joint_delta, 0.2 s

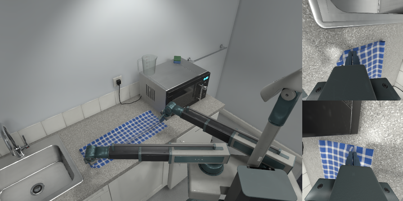R joints -58 152 155 -6 -66 105, 496 501 941, 30 29 -91, -64 -64 -42, 2. L joints 96 147 149 20 -75 36, 46 934 940, 30 29 -91, 64 64 42, 2. Torso joints 668. Camera -704 448 2107, 78 9 -62, 12 -99 0

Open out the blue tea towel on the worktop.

R501499499504489498499 L500500500494493502503
